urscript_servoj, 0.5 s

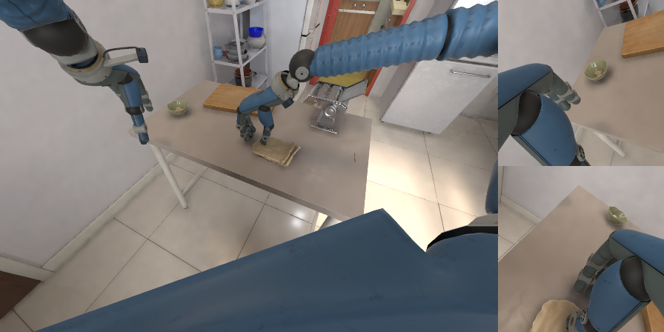R joints 115 54 55 111 -89 -37 12, 644 -237 40, -3 -2 -100, 72 70 -4, 42, tips 26 37 199, 37 105 200, 7 104 199, -22 106 194. L joints 154 -16 4 110 30 -7 -14, 697 136 167, 0 0 -100, -100 0 0, 154, tips 26 17 196, 37 -167 198, 7 -168 200, -22 -169 194. Torso joints 99. Camera 94 -28 521, 63 -21 -75, -32 -95 0
servoj([2.0029, 0.9363, 0.9577, 1.9404, -1.5510, -0.6410, 0.2083]) # right
rq_move(186) # right
set_thumb([0.026, 0.037, 0.199]) # right
set_index([0.037, 0.105, 0.200]) # right
set_middle([0.007, 0.104, 0.199]) # right
set_ring([-0.022, 0.106, 0.194]) # right
servoj([2.6934, -0.2814, 0.0753, 1.9225, 0.5289, -0.1170, -0.2406]) # left
rq_move(0) # left
set_thumb([0.026, 0.017, 0.196]) # left
set_index([0.037, -0.167, 0.198]) # left
set_middle([0.007, -0.168, 0.200]) # left
set_ring([-0.022, -0.169, 0.194]) # left
set_torso([0.099])

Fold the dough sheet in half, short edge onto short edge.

servoj([2.0041, 0.9392, 0.9366, 1.9455, -1.5610, -0.6511, 0.2071]) # right
rq_move(198) # right
set_thumb([0.026, 0.044, 0.198]) # right
set_middle([0.007, 0.105, 0.199]) # right
servoj([2.6926, -0.2809, 0.0752, 1.9223, 0.5286, -0.1163, -0.2408]) # left
